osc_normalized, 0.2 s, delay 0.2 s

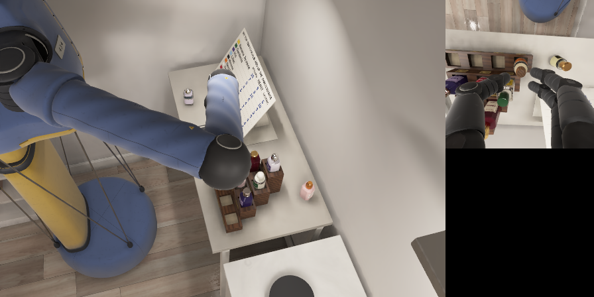R 585 -218 160, 0 0 -100, 0 100 0, 37, tips 0 -30 177, 15 29 178, -15 29 178. Base. Camera 383 -1058 1456, 14 54 -83, 97 -25 1

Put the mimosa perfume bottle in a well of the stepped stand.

[-0.011, 0.084, 0.004, 0.001, 0.001, -0.076, 0.52, 0.000, 0.000, 0.000, 0.000, 0.000, 0.000, 0.000, 0.000, 0.000, 0.000, 0.000, 0.000]
